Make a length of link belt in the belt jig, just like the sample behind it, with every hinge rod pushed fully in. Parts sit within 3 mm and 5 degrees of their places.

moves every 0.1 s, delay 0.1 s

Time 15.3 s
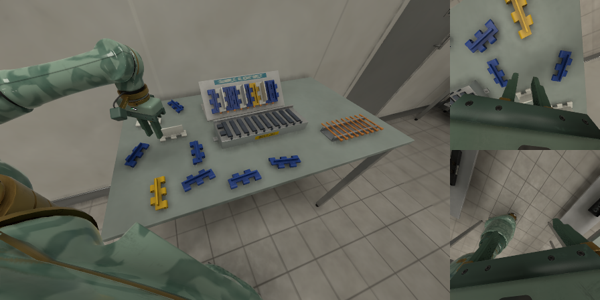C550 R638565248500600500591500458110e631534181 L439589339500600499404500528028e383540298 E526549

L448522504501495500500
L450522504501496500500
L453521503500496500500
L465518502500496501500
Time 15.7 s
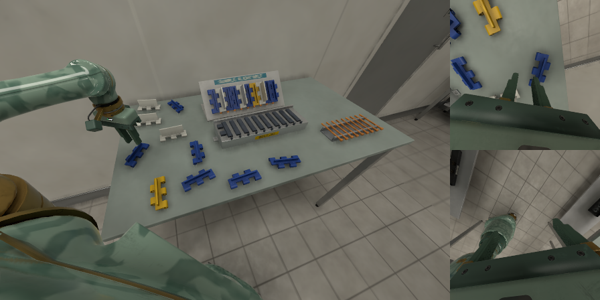C550 R638565248500600500591500458110e631534181 L416599340501600500402501521028e374539283 E526549

L478514502
L490507501
L497502500
hold
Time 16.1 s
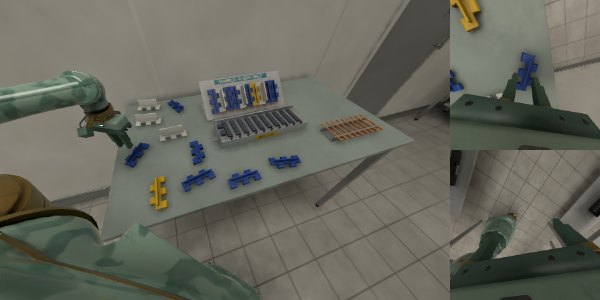C550 R638565248500600500591500458110e631534181 L408604340500600500402500518028e373538279 E526549

hold
L499504506
L498509511500499500500
L498512514
L498511513
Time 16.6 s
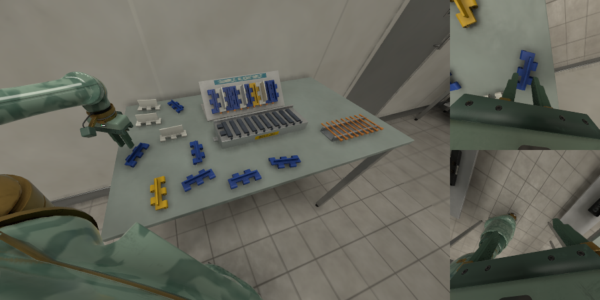C550 R638565248500600500591500458110e631534181 L407606343500600500402500518028e373538281 E526549

L499506507
hold
hold
hold
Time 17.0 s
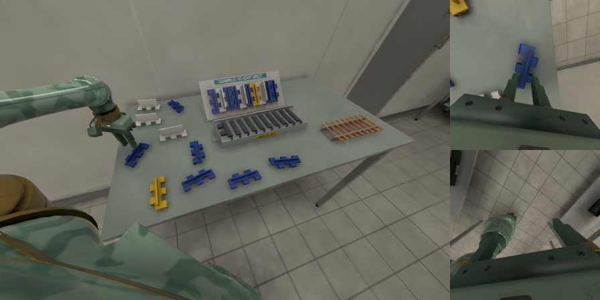C550 R638565248500600500591500458110e631534181 L407609346500600499402500518028e375539284 E526549

hold
L500507500
L499514500
L499518501
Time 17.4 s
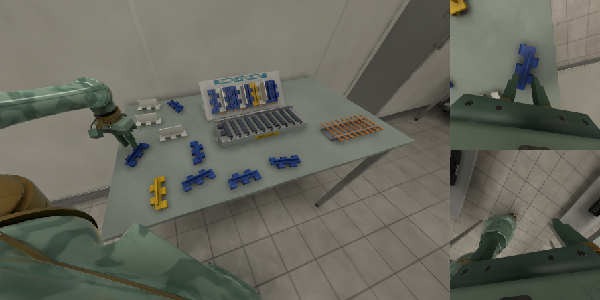C550 R638565248500600500591500458110e631534181 L407611346500600500402500518028e375539284 E526549

L499519500
L500517500
L500514499
L500508499
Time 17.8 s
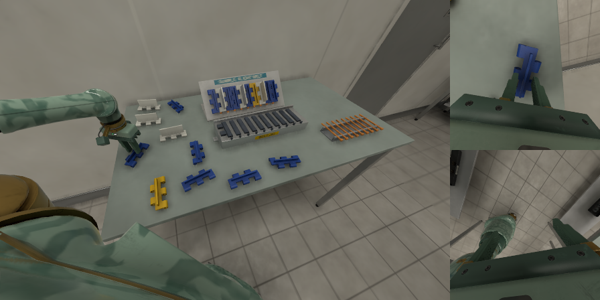C550 R638565248500600500591500458110e631534181 L406619347499600499402500518028e376540286 E526549

L500501500501500499500
L500499500
hold
L500500500500500500472
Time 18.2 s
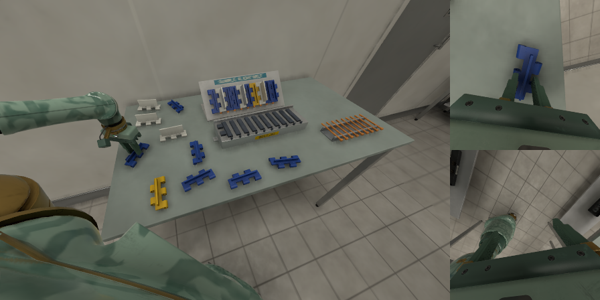C550 R638565248500600500591500458110e631534181 L406620347500600500402500518028e376540286 E526549

hold
hold
hold
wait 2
L500488499
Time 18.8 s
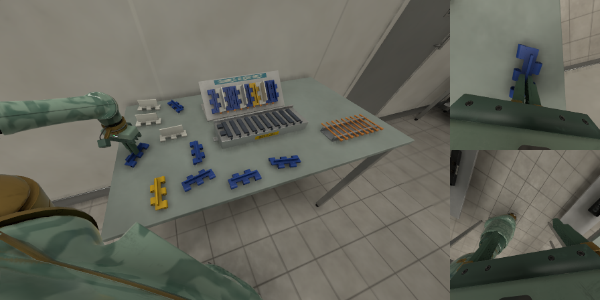C550 R638565248500600500591500458110e631534181 L406620347500600500402500518004e376540286 E526549

L503475500500503500500
L516467504500513500500
L531465508500525501500
L542466511500533501500
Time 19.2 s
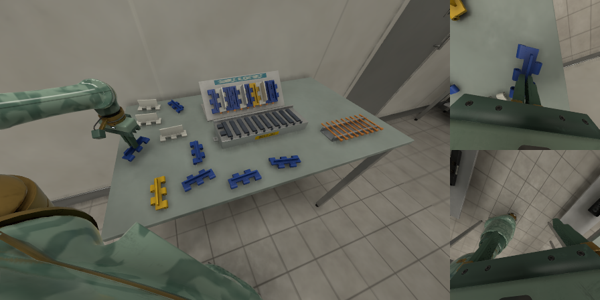C550 R638565249500600500591500458110e632534181 L411609348500600501405500531004e376540286 E526549

L546471512500537500500
L547480512500538500500
L547489512500538500500e525500535
L548494513500538500500e528501533
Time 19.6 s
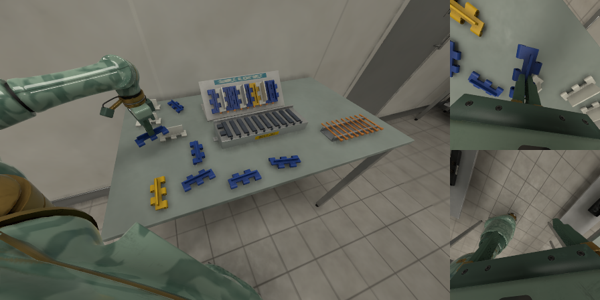C550 R638565248500600500591500458110e631534181 L431599354500600500436500577004e382542298 E526549

L548494514501538500500e529502531
L548497511500538500500
L548496512501538500500
L548498512501538500500
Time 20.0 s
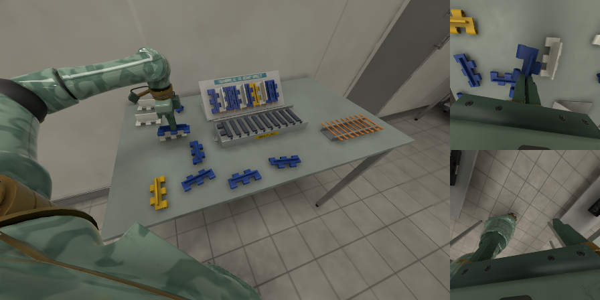C550 R638565248500600500591500458110e631534181 L450597359500600500483500599004e396542312 E526549

L547499512501538499500
L547499512501538499500
L548500513501538500500
L547501513501537500500
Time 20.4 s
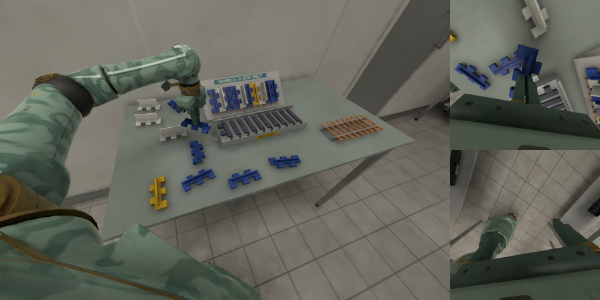C550 R638565248500600500591500458110e631534181 L473596366500600500547500588004e413545323 E526549

L548501513501538499500
L547502512501538499500
L544504511501535500500
L530511508501524500500
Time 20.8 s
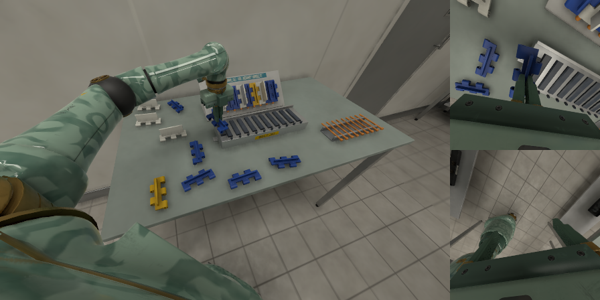C550 R638565248500600500591500458110e631534181 L494597372500600499588501548004e434548330 E526549

L515517504501512499500
L504513502501504499500
hold
hold
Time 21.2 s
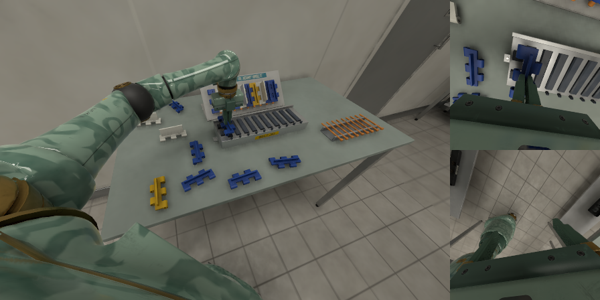C550 R638565248500600500591500458110e631534181 L501602374500600500595500531004e444552330 E526549

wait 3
L499499500
L499499500
hold
hold
L499503503
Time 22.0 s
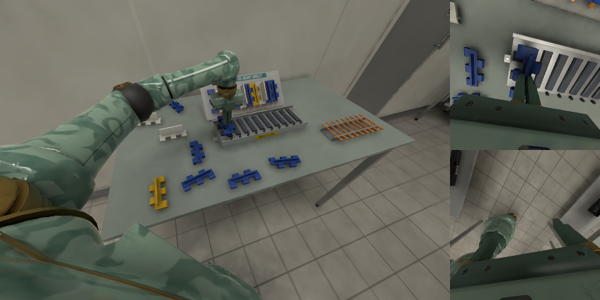C550 R638565248500600500591500458110e631534181 L500602374500600500595500532004e444552330 E526549

L499507506
L500508505
L500507502
L500504500
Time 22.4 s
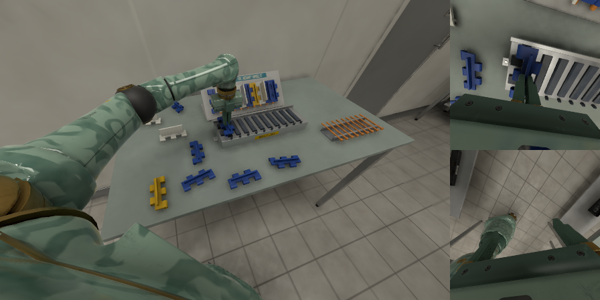C550 R638565248500600500591500458110e631534181 L500605376500600499595500532004e445553330 E526549

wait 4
L500499499
hold
hold
hold
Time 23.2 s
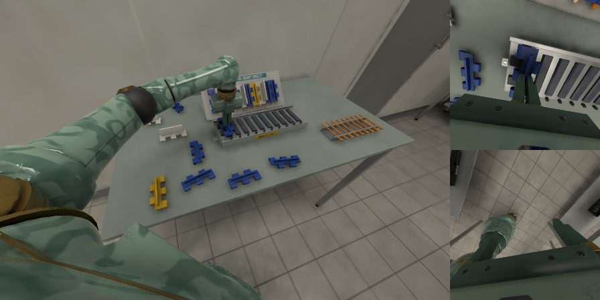C550 R638565248500600500591500458110e631534181 L500606376500600500595500532004e445554330 E526549

L500506500
L500511500
L500508499
L500502500
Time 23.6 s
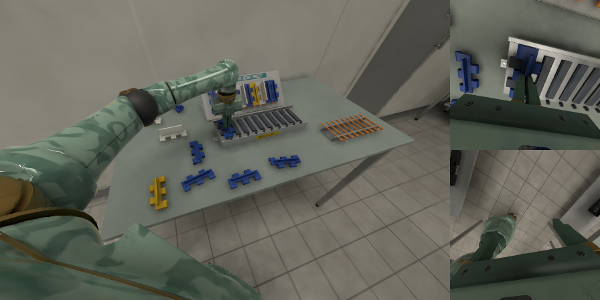C550 R638565248500600500591500458110e631534181 L500609376500600500595500532004e445555330 E526549

hold
hold
L500500500501499500524
hold
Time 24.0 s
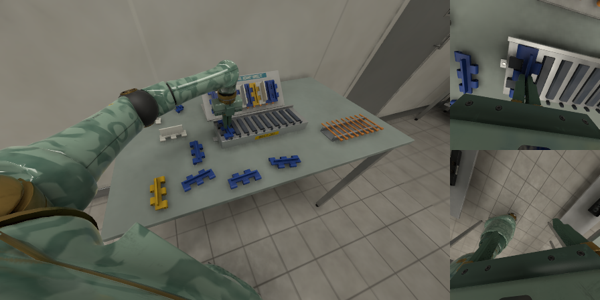C550 R638565248500600500591500458110e631534181 L501609376500600500595500532005e446556330 E526549

hold
hold
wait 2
L499490499
L497480499500499500500
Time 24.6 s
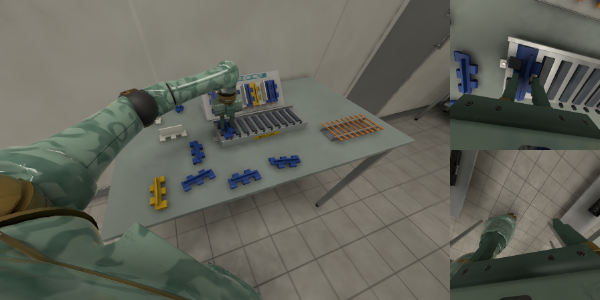C550 R638565248500600500591500458110e631534181 L501609376500600500595500533028e445556330 E526549

L485476500500490500500
L472478500499480500500
L461484500499472500500
L454492500499468500500
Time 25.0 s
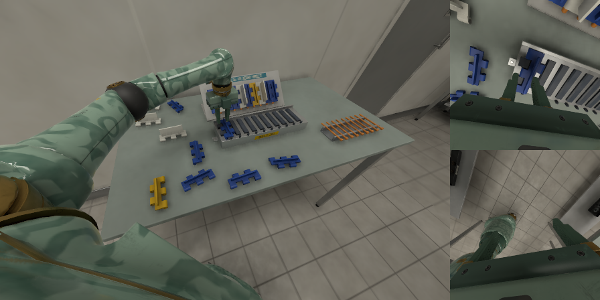C550 R638565248500600500591500458110e631534181 L494600376500600500588500547028e439551330 E526549

L452497501499466500500
L452498501499465500500
L452500500499465500500
L452502500499466500500
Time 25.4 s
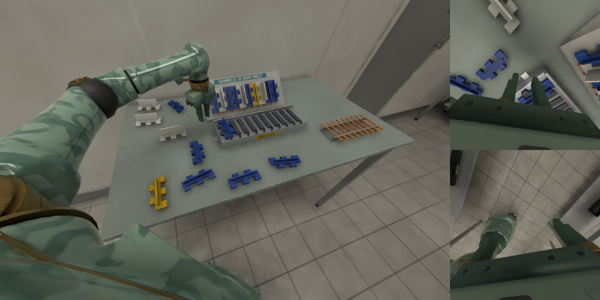C550 R638565248500600500591500458110e631534181 L474598376500600500554500584028e422548327 E526549

L453503500499466500500
L452504501499466500500
L454506501500467500500
L457507500500469501500
